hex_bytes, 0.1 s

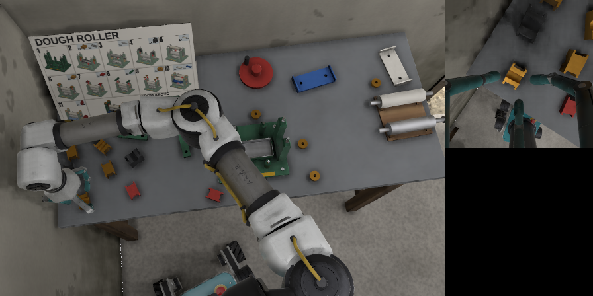R -388 1122 227, 0 100 0, 97 0 24, 49, tips 0 -40 199, 23 13 200, -23 13 199. Base. Camera 1179, 0 95 31, 100 0 0

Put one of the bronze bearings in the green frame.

80F808871800800800B7B800800800800800800800800800800800800
